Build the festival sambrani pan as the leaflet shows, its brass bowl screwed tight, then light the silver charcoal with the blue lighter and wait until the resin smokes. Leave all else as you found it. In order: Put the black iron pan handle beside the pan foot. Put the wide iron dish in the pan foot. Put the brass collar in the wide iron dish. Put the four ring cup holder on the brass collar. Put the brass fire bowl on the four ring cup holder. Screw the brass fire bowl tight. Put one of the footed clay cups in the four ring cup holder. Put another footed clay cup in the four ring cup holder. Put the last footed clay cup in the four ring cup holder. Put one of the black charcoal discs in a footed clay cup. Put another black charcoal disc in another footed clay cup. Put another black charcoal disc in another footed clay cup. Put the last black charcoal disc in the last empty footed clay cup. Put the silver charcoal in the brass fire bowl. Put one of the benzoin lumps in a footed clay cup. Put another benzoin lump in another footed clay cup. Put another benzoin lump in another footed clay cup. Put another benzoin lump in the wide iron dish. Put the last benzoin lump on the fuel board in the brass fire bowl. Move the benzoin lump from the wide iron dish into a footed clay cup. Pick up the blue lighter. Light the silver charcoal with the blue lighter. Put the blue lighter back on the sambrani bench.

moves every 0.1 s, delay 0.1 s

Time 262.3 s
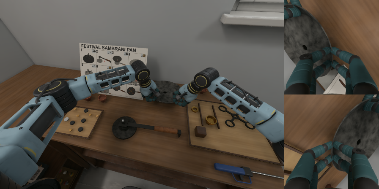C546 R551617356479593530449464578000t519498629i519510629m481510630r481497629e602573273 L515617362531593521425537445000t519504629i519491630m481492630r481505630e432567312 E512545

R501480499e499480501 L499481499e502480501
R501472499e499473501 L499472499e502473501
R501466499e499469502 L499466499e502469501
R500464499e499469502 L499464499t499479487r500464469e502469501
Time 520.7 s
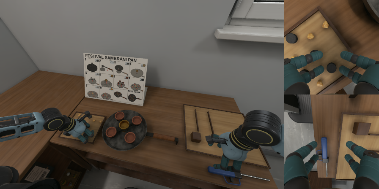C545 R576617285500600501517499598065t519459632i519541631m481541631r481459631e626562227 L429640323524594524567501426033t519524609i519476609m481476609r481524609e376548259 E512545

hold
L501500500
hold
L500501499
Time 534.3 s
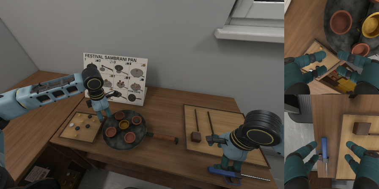C545 R576616285500600501517499598065t519459632i519541631m481541631r481459631e626562227 L450614331492600497552501414021t519518609i519482609m481482609r481518609e391560291 E512545

L443517493492502514500e489495486
L442517494492502514500
L447521495493502513500
L456527495494502510500
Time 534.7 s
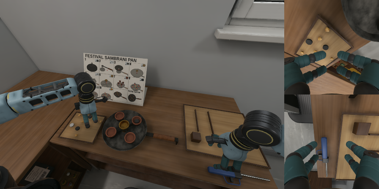C545 R572620286500600501516499599065t519459632i519541631m481541631r481459631e623565228 L427624328477597488550501414021t519518609i519482609m481482609r481518609e383563284 E512545

L467532496
L478533497
L486528498
L491521499
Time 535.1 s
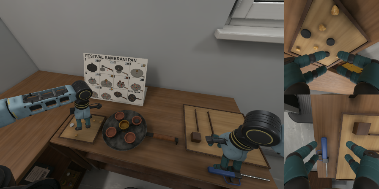C545 R572620286500600501516499599065t519459632i519541631m481541631r481459631e623565228 L416635327470594484549501413021t519518609i519482609m481482609r481518609e382564281 E512545

L495514498
hold
hold
hold
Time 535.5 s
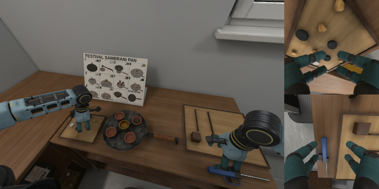C545 R572620286500600501516499599065t519459632i519541631m481541631r481459631e623565228 L415639327470594484549501413021t519518609i519482609m481482609r481518609e382565281 E512545

hold
L500501499t500506499i500494500m500494500r500506500
L500504499t500506500
L500507499
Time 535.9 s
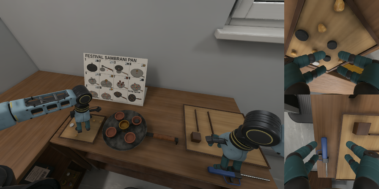C545 R572620286500600501516499599065t519459632i519541631m481541631r481459631e623565228 L415639327470594484549501413026t519521609i519479609m481480609r481521609e382565281 E512545

L500509499
L500510499
L500510499
L500508499
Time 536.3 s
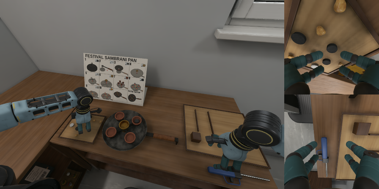C545 R572620286500600501516499599065t519459632i519541631m481541631r481459631e623565228 L415642327470594484549501413032t519524609i519476609m481476609r481524609e382566281 E512545

L500505499
L500503498
hold
hold
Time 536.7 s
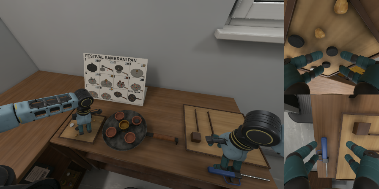C545 R572620286500600501516499599065t519459632i519541631m481541631r481459631e623565228 L415644327470594484549501413032t519524609i519476609m481476609r481524609e383567281 E512545

hold
hold
hold
L500500500
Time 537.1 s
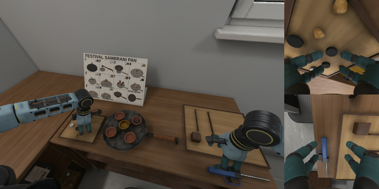C545 R572620286500600501516499599065t519459632i519541631m481541631r481459631e623565228 L415644327470594484549501413032t519524609i519476609m481476609r481524609e383567281 E512545

hold
L500501499
L500501499
hold
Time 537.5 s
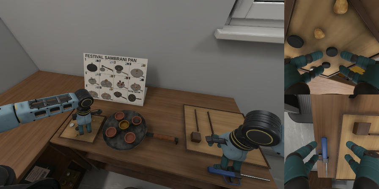C545 R572620286500600501516499599065t519459632i519541631m481541631r481459631e623565228 L415644327470594484549501413032t519524609i519476609m481476609r481524609e383567282 E512545

hold
Lt500495500i500505500m500505500r500495500
L500500499500500501500
Lt500495500r500495500
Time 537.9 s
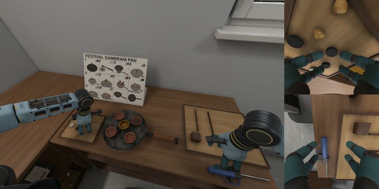C545 R572620286500600501516499599065t519459632i519541631m481541631r481459631e623565228 L415644327470594484549501413028t519522609i519478609m481478609r481522609e383567282 E512545

L500501499t500495500i500505500m500505500r500495500
Lt500495500i500505500m500505500r500495500
Lt500495500m500505500r500495500
Lt500501500i500499500m500505500r500495500
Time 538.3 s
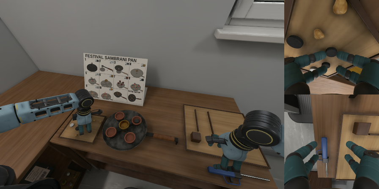C545 R572620286500600501516499599065t519459632i519541631m481541631r481459631e623565228 L415644327470594484549501413018t519516609i519482609m481484609r481516609e383567282 E512545

Lt500502500i500499500m500505500r500495500
Lm500505500r500495500
Lm500505500r500495500
Lm500505500r500495500
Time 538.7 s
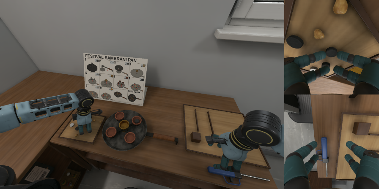C545 R572620286500600501516499599065t519459632i519541631m481541631r481459631e623565228 L415645327470594484549501413019t519517608i519482608m481490609r481510609e383567282 E512545

L499499499m500505500r500495500
L499497499m500505500r500495500
L500494499t500499500i500502500m500501499r500499499
L500491499t500497499i500504499m500502498r500498498
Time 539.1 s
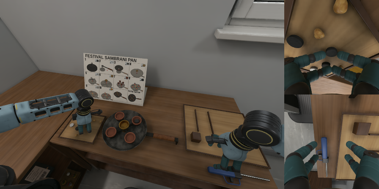C545 R572620286500600501516499599065t519459632i519541631m481541631r481459631e623565228 L415644327470594484549501413020t519518609i519481609m481494609r481507610e383567282 E512545

L500489500m500501498r500499498
L500488500
L500488500r500498499
L500488499t500499500m500502499
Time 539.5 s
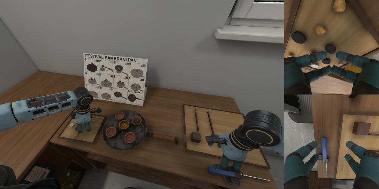C545 R572620286500600501516499599065t519459632i519541631m481541631r481459631e623565228 L415641327470594484549501413015t519515608i519484608m481493608r481507609e382566281 E512545

L500490499
L500491499t500496501i500504501m500503500r500497500
hold
Lt500496501i500504501m500502500
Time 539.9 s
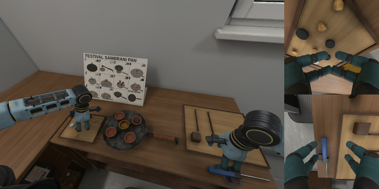C545 R572620286500600501516499599065t519459632i519541631m481541631r481459631e623565228 L415638327470594485549502413010t519513609i519487608m481494609r481506609e382565281 E512545

Lt500495500i500504500
Lt500495500i500505500r500498499
Lt500495500i500505500
Lt500496500i500505500
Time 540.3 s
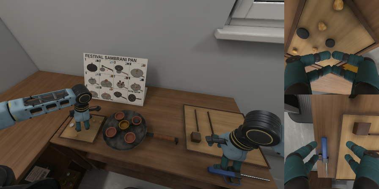C545 R572620286500600501516499599065t519459632i519541631m481541631r481459631e623565228 L415637327469594484549501413000t519507609i519492609m481494610r481506610e382565281 E512545

L500501499t500512500i500489500m500487499r500513499
L500503499t500516500i500483500m500482499r500518499
L500506500t500516499
L499508500t500509500
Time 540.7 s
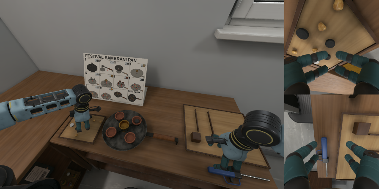C545 R572620286500600501516499599065t519459632i519541631m481541631r481459631e623565228 L415638327469594484549501413020t519518609i519482610m481482610r481518610e382565281 E512545

L499510500
L499511500
L499511500
L499511500
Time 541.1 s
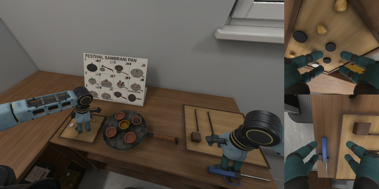C545 R572620286500600501516499599065t519459632i519541631m481541631r481459631e623565228 L414641327469594484549501413032t519524609i519476610m481476609r481524609e382566281 E512545

L499509500
L499507500
hold
hold
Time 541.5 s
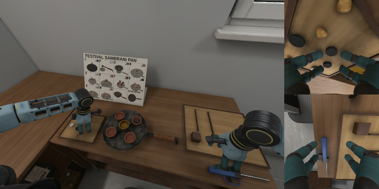C545 R572620286500600501516499599065t519459632i519541631m481541631r481459631e623565228 L414644327469594484549501413032t519524609i519476609m481476609r481524609e383567282 E512545

hold
hold
hold
hold
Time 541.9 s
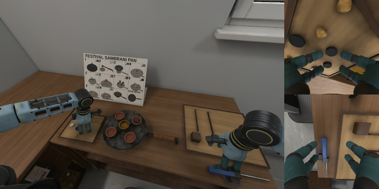C545 R572620286500600501516499599065t519459632i519541631m481541631r481459631e623565228 L414644328470594484549501413032t519524609i519476609m481476609r481524609e383567282 E512545

Li500499500
Lt500501500
L500500499
hold
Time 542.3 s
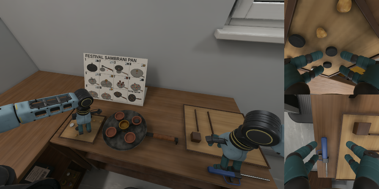C545 R572620286500600501516499599065t519459632i519541631m481541631r481459631e623565228 L414644328470594484549501413032t519524609i519476609m481476609r481524609e383567282 E512545

Lt500501501
Li500499501
hold
hold
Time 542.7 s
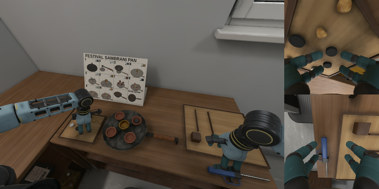C545 R572620286500600501516499599065t519459632i519541631m481541631r481459631e623565228 L414644327470594484549501413033t519524609i519476609m481476609r481524609e383567282 E512545

Lt500495500i500505500m500505500r500495500
hold
Lt500495500i500505500m500505500r500495500
Lt500495500i500505500m500505500r500495500
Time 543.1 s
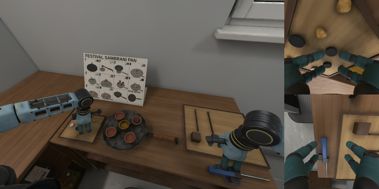C545 R572620286500600501516499599065t519459632i519541631m481541631r481459631e623565228 L414644327470594484549501413025t519520609i519479609m481479609r481521609e383567282 E512545

Lt500495500i500505500m500505500r500495500
Lt500495500i500505500m500505500r500495500
Lt500501500i500499500m500505500r500495500
Li500499500m500505500r500495500
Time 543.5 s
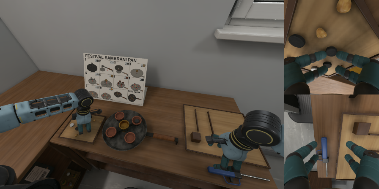C545 R572620286500600501516499599065t519459632i519541631m481541631r481459631e623565228 L414644327470594484549501413017t519516609i519482609m481485609r481515609e383567282 E512545

L499501500m500505500r500495500
Lm500505500r500495500
Lm500505500r500495500
Lm500505500r500495500
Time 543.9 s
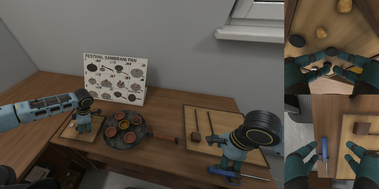C545 R572620286500600501516499599065t519459632i519541631m481541631r481459631e623565228 L414644327470594484549501413020t519518609i519482609m481490609r481509609e383567282 E512545

Lm500503500r500497500
Lt500498499i500503499m500501498r500499498
Lt500497499i500504498m500502497r500498497
L500500499
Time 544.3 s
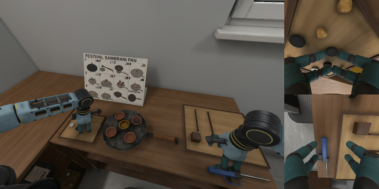C545 R572620286500600501516499599065t519459632i519541631m481541631r481459631e623565228 L414644328470594484549501413019t519517608i519483609m481493609r481507609e383567282 E512545

Li500504498m500503498r500497498
L500498499i500503499m500502499r500498499
L500495499t500499500i500502500m500501500r500499500
L500492499
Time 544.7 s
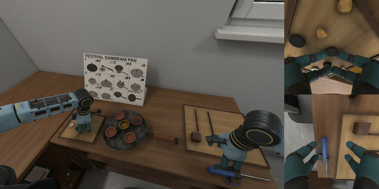C545 R572620286500600501516499599065t519459632i519541631m481541631r481459631e623565228 L414644327469594484549501413017t519517609i519483608m481493608r481506608e383567282 E512545

L500490499i500502499
L500488499
L500488499
L500489499
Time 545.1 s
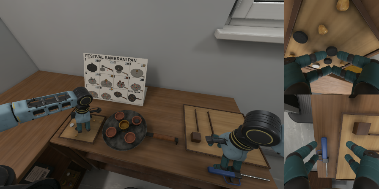C545 R572620286500600501516499599065t519459632i519541631m481541631r481459631e623565228 L414641327470594484549501413018t519517609i519483609m481493608r481507609e382566281 E512545

L500491499
hold
hold
hold
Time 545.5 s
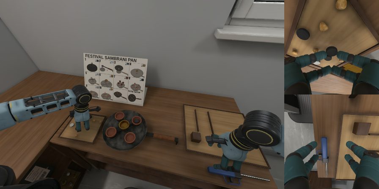C545 R572620286500600501516499599065t519459632i519541631m481541631r481459631e623565228 L414639327469594484549501413018t519517609i519483609m481493608r481507609e382565281 E512545

hold
L501496499
L501491499
L502485498
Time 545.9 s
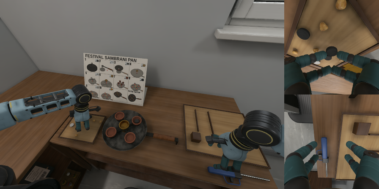C545 R572620286500600501516499599065t519459632i519541631m481541631r481459631e623565228 L414638327469594484549501413018t519517609i519483609m481493608r481507609e382565281 E512545

L503479496
L505472495
L508467494
L514467492
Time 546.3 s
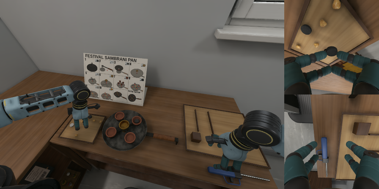C545 R572620286500600501516499599065t519459632i519541631m481541631r481459631e623565228 L416629326470594485549502413017t519517609i519484609m481493608r481507609e381563279 E512545

L520470489t500498499i500503499m500502499r500498499
L527477486499501500500r500497498
L499500500500500500500t500496501i500503502m500503501r500497501
Lt500496501i500504501
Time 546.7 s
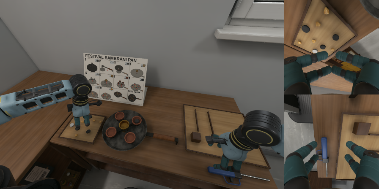C545 R572620286500600501516499599065t519459632i519541631m481541631r481459631e623565228 L422622323469594485548502412012t519514608i519486608m481493609r481506609e381562281 E512545

Lt500496501i500504501r500498500
L495503501t500495500i500505500
Lt500495500i500505500
Lt500495500i500505500
